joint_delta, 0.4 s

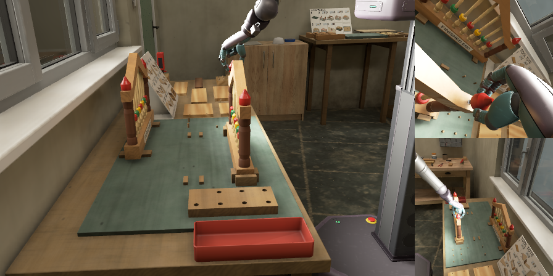R joints 40 67 39 106 45 -46 -78, 561 -116 278, -3 -26 -97, 98 -21 2, 23, tips 15 27 124, 24 65 125, 6 65 125, -10 43 56, -22 42 51. Torso joints 929. Base. Camera 678 1236 510, -1 -94 -35, -100 2 -3

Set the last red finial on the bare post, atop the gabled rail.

R493515495488491498506485t501511497i499495499m500494498r500500500l500500500 B500500500
